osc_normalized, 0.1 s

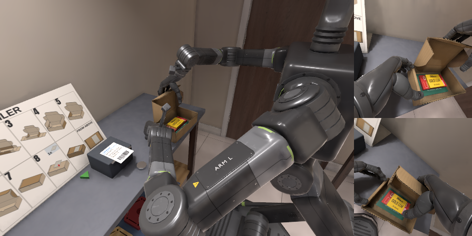R 496 -45 947, -17 0 -99, 99 0 -17, 82, tips 15 -2 124, 21 95 126, 4 96 125, -12 96 122, -28 96 106. L 474 63 867, -3 -82 -57, -100 0 5, 77, tips 16 0 124, 21 -92 126, 4 -92 125, -12 -93 121, -28 -94 108. Base. Camera 97 631 1364, 40 -74 -55, -88 -48 1

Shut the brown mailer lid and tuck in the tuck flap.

[0.000, 0.000, 0.000, 0.000, 0.000, 0.000, -0.69, 0.000, 0.000, 0.000, 0.000, 0.000, 0.000, 0.000, 0.000, 0.000, 0.000, 0.000, 0.000, 0.000, 0.000, 0.000, 0.000, 0.000, 0.000, 0.000, 0.000, 0.000, -0.59, 0.000, 0.000, 0.000, 0.000, 0.000, 0.000, 0.000, 0.000, 0.000, 0.000, 0.000, 0.000, 0.000, 0.000, 0.000, 0.000, 0.000, 0.000]
